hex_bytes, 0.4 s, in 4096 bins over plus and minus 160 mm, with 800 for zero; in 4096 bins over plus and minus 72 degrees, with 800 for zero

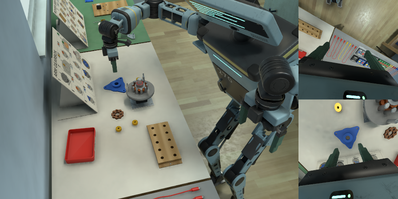R -211 938 1241, 0 100 -1, 23 -1 -97, 60. L 280 673 560, 0 100 0, 49 0 -87, 110. Base. Camera 1894, -2 69 73, 100 4 0

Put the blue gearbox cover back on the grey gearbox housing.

7FE7E7B6F80080080074E800800800800800800000800800800
